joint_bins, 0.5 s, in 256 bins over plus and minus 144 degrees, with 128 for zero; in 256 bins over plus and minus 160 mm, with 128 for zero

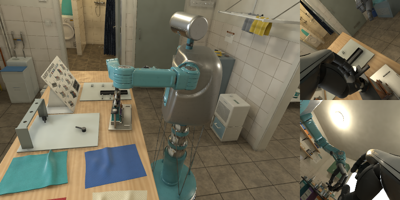R joints -13 14 23 119 121 -74 -76, 331 -189 204, 41 84 -37, 16 33 93, 22, tips 17 21 106, 17 73 108, 6 44 74. L joints 97 26 -100 95 100 -45 -13, 463 -5 183, 0 0 -100, -21 98 0, 15, tips 16 -31 124, 23 -61 125, 7 -63 124. Torso joints 388. Base. Camera 143 1079 740, 7 -87 -49, -99 -13 8

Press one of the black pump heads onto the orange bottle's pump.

128 128 128 128 128 128 128 59 128 128 128 128 128 128 128 128 128 129 128 129 128 129 127 128 2 128 128 128 129 128 128 128 128 128 128 128 128 128
